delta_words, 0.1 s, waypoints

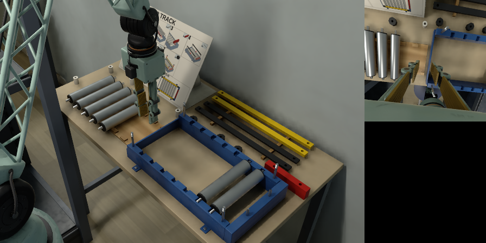R -114 872 1061, 2 100 -2, 68 -3 -73, 43. Camera 990, 0 65 76, 100 0 0

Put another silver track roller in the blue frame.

R left 53 down 8 away 54 tipaway 1 tipleft 1
